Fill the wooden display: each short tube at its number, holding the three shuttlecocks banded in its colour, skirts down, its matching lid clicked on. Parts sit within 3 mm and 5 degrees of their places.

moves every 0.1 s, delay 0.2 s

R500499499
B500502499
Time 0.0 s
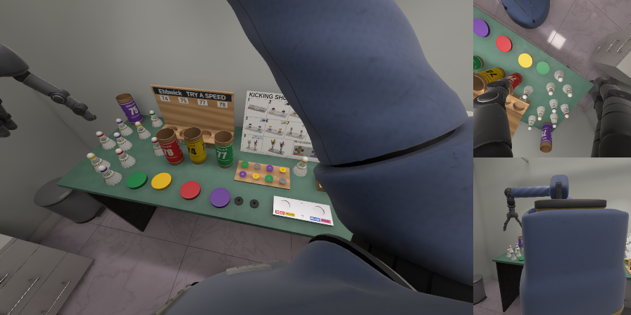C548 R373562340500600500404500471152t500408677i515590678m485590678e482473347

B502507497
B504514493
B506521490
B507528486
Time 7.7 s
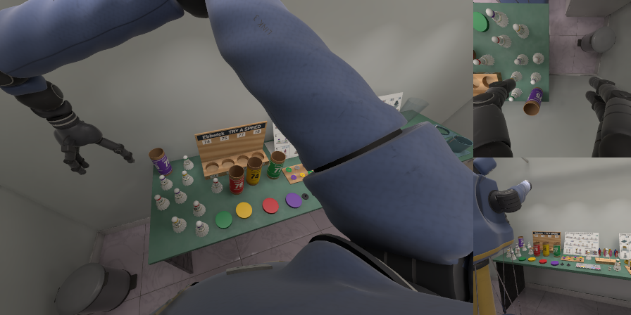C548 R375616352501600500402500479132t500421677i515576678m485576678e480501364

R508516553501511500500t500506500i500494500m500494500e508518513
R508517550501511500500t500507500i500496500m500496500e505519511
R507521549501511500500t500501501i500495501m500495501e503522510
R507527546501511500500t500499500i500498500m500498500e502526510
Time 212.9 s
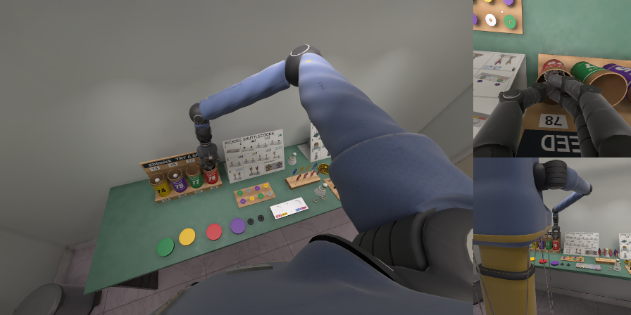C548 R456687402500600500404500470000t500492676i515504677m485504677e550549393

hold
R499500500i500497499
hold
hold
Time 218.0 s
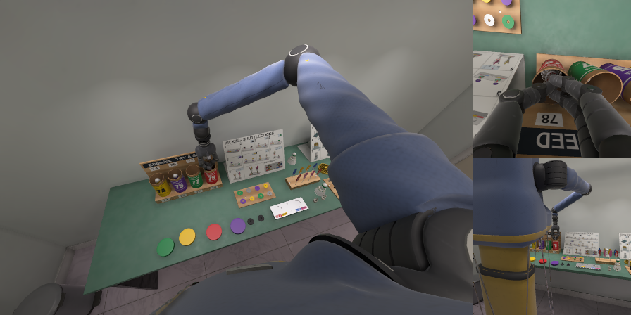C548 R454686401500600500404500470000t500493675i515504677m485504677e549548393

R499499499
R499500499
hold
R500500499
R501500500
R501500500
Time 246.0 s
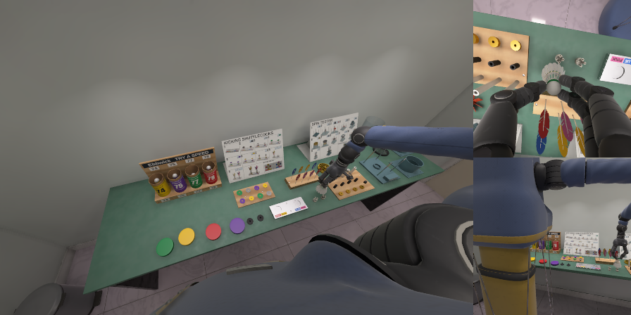C548 R632702382500600501407500462020t500479677i515521678m485521678e678558301

R498445498
R496445498
R487447499
R477450501
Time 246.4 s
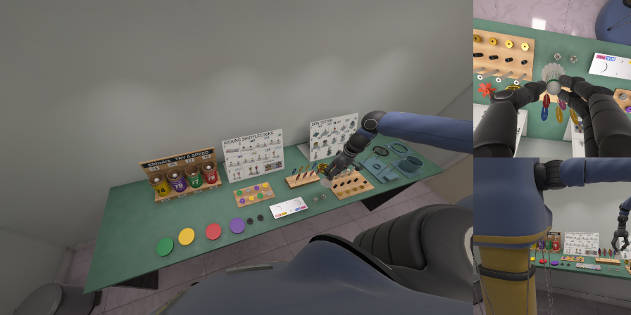C548 R631678382500600501407500463020t500479677i515521678m485521678e681557293

R465457502
R455467502
R447478503
R445487503
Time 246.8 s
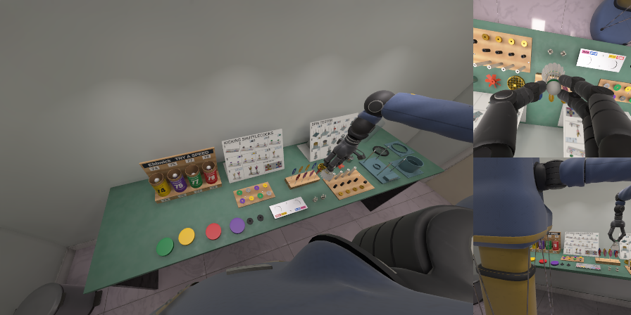C548 R616662383500600501407501463020t500479677i515521678m485521678e680556297

R444494502e483493540
R444497501499501501500
R443496501
R444497501500501500500
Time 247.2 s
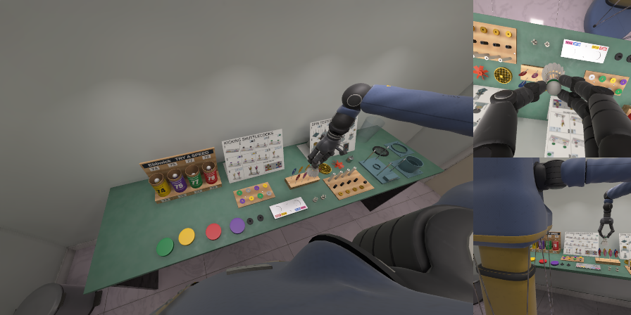C548 R596661385500600500407500463019t500479677i515521678m485521678e673554314

R443497502500501500500
R444499502500502501500
R444498501
R444498501500501501500
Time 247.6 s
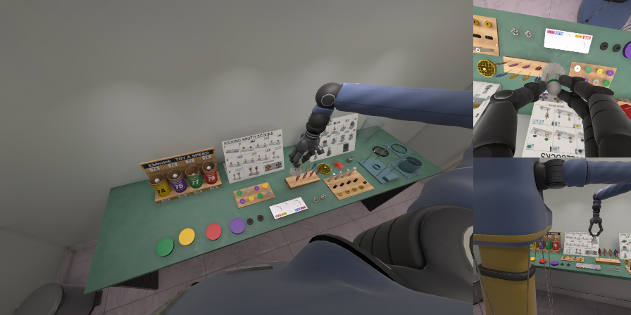C548 R570661386500600500406500465019t500479677i515521678m485521678e662554332

R444498502500501500500
R444499502500501500500e454455546
R443498501500501501500e451451544
R438496502500502501500e446457545
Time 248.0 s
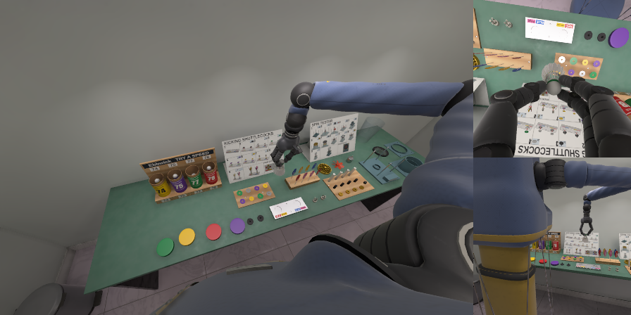C548 R550661387500600500406500467019t500479677i515521678m485521678e648552350

R432495502e442474545
R438497503500501500500e449491536
R446498503500501501500e456499528
R447497503500501501500e455497527
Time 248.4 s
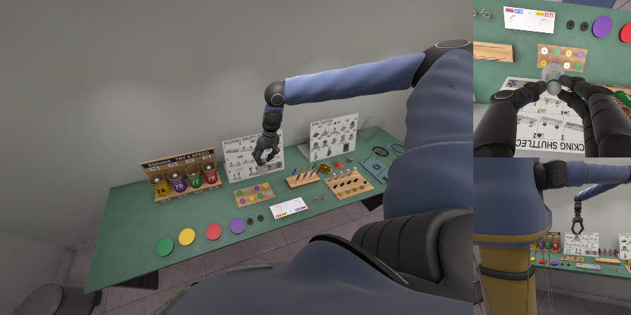C548 R527659389501600500405501468019t500479677i515521678m485521678e626539368

R445497502500501501500e447485526
R444498501e445485524
R444497502501501500500e448492521
R444497500e450499518
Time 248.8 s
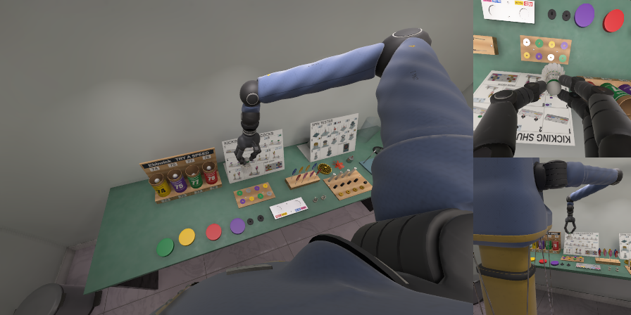C548 R504659391500600500405500470019t500479677i515521678m485521678e603534380

R444499500e450503516
R444498501e451503514
R444497502500500501500e450502512
R445498502e450504510
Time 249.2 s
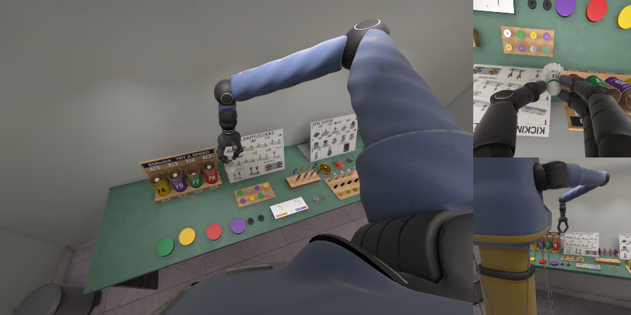C548 R481659392501600500404501470019t500479677i515521678m485521678e581533387

R446496502e452503507
R445496501e451503505
R445497500e450504503
R444496500e448501501
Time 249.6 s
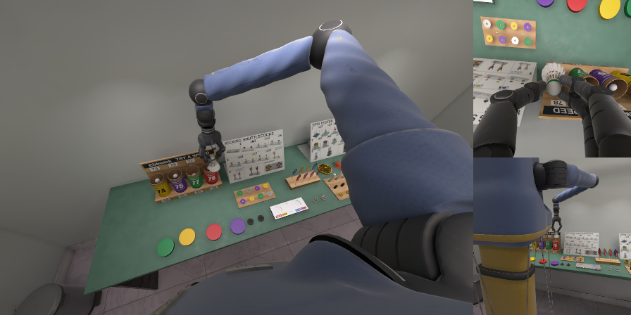C548 R456658394500600499405500470019t500479677i515521678m485521678e559533391

R450497500e450490498
R459498501e457487496
R468501501e467495497
R476506500e476507498
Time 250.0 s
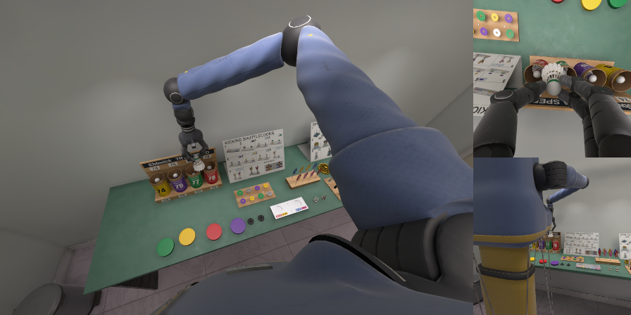C548 R437658395501600500405500470019t500479677i515521678m485521678e538530391

R486509500
R492511499
R497506499
hold
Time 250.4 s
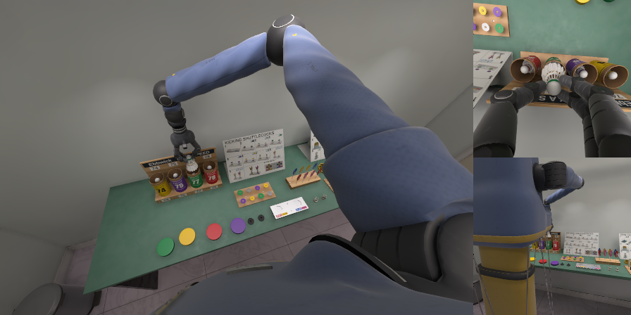C548 R431661395500600500404500470019t500479677i515521678m485521678e531532390

R499499498
hold
hold
hold
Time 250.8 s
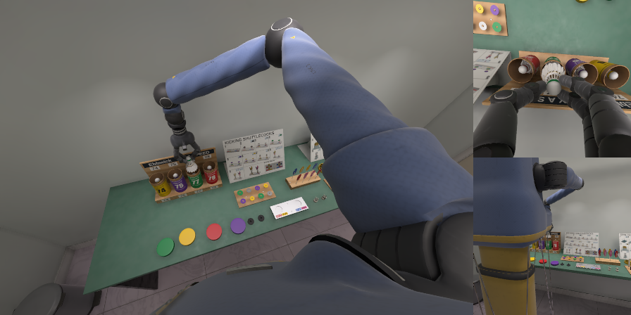C548 R431662395500600500405500470019t500479677i515521678m485521678e531533390

R500499499
hold
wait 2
R499503498
R499506498
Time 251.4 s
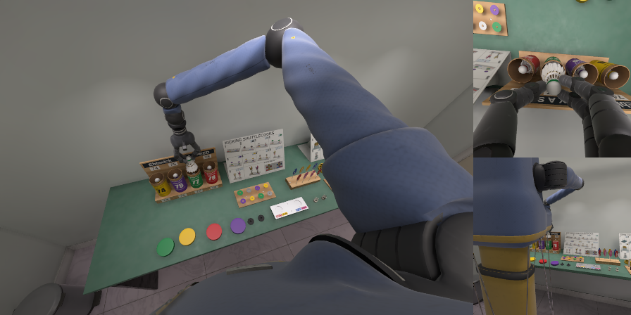C548 R431662395500600500405500470019t500479677i515521678m485521678e531533390

R499505498
hold
hold
hold
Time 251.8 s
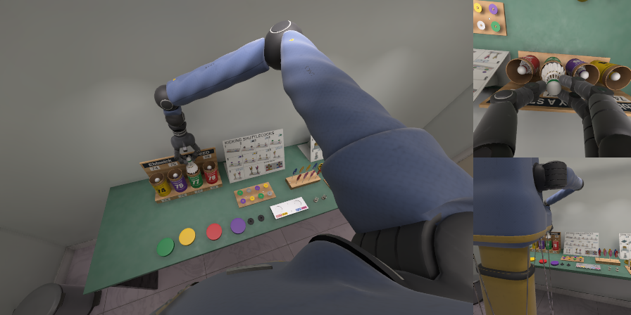C548 R431664395500600500405500470019t500479677i515521678m485521678e530534390

hold
R500501500501500500500
R500503501
R499506501501500500500
R499507500
R499510498
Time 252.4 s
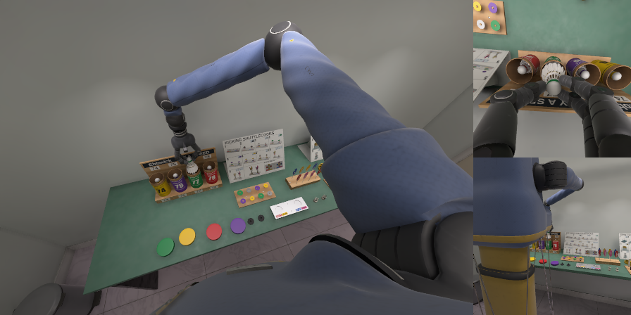C548 R431665396500600501405500470019t500479677i515521678m485521678e530535391

R499511498
R499512499
R500512499e497508501
R500514498
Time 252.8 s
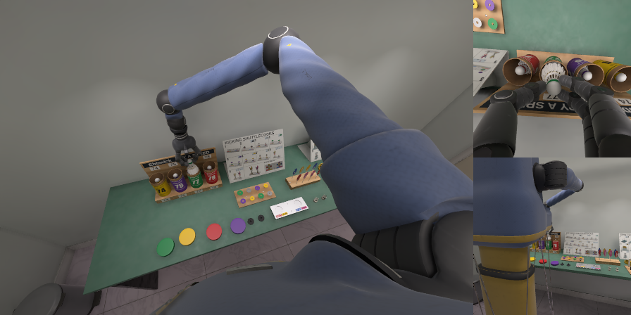C548 R431670396500600501405500470019t500479677i515521678m485521678e529539391

R500514498
R500514499
R499512500
R499513499
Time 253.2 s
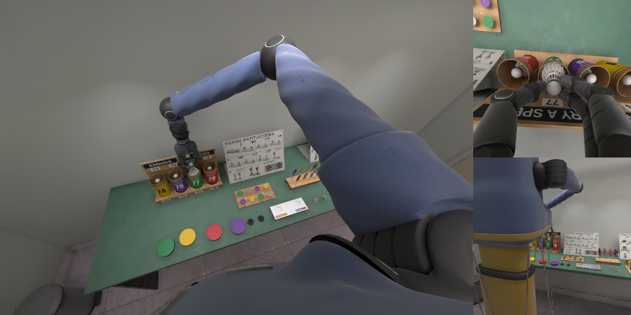C548 R431678396500600501405500470019t500479677i515521678m485521678e528544391

R499513498
R500510499
R500508499
R500506499
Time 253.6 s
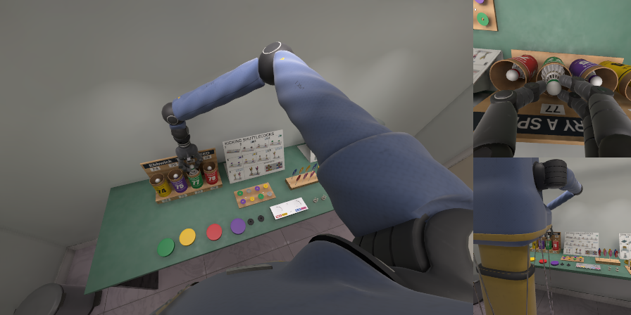C548 R431684396500600501405500470019t500479677i515521678m485521678e528548391

R500505499
hold
hold
hold
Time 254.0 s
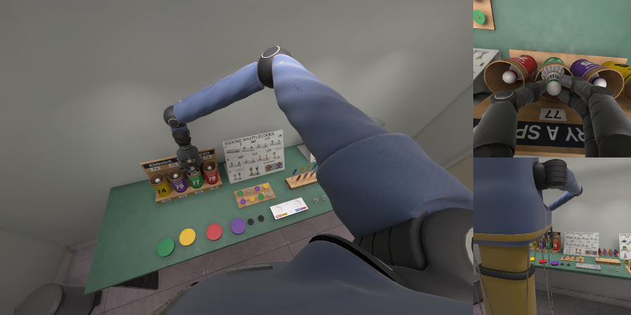C548 R431686396500600501405500470019t500479677i515521678m485521678e527550391

Ri500499500m500499500
Rt500501500i500499500m500499500
Rt500498500i500502500m500502500
Rt500497500i500503500m500503500
Rt500496500i500504500m500504500
Rt500496500
Ri500501500
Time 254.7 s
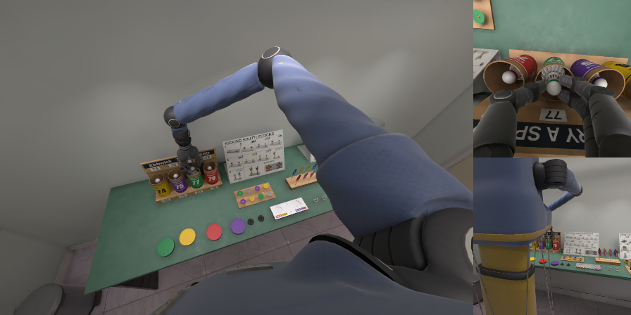C548 R431686396500600501405500470023t500477677i515523678m485523678e528549391

hold
hold
hold
R499499497t500506500i500495500m500495500
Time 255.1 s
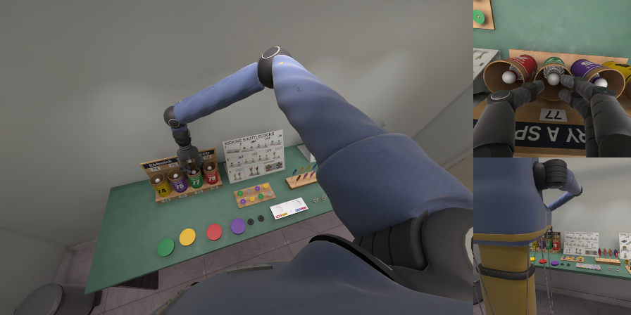C548 R431686396500600501405500470029t500474677i515525678m485525678e528549391

R500498496
R500498495i500495500m500495500
R500497496t500506500i500495500m500495500
R500498495t500506500i500495500m500495500
R500498496t500506500i500495500m500495500
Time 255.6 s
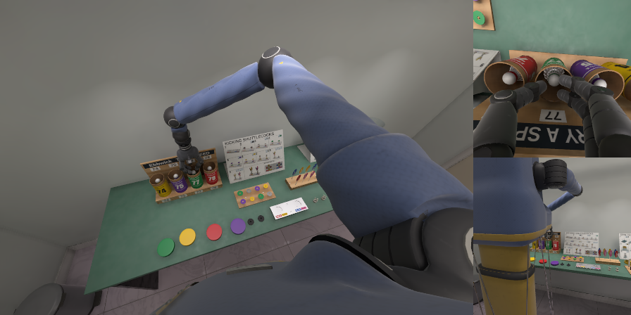C548 R431686395500600501404500470018t500479677i515520678m485520678e528549391

Rt500506500i500495500m500495500
Rt500506500i500495500m500495500
Rt500506500i500495500m500495500
Ri500495500m500495500
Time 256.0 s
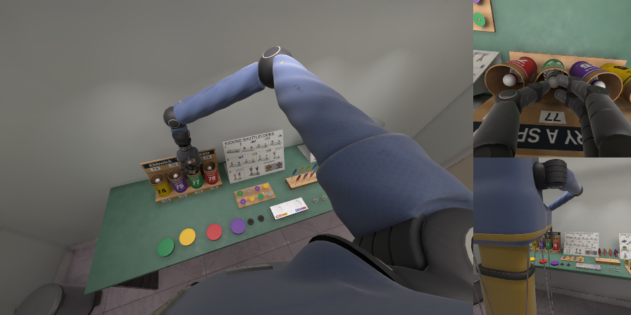C548 R432686394500600501405500470005t500487677i515515678m485514678e528549391

Ri500495500m500495500
R500499498t500503499i500498499m500498499
R500501498t500505497i500497498m500496498
Rt500507497i500495498m500495498
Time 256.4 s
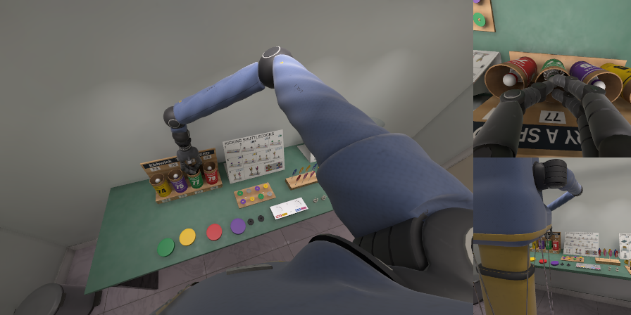C548 R432686394500600501405500470000t500491677i515509678m485509678e528549391

R499502499499500500500t500507497i500495498m500495498
R499501499
R499501498
hold
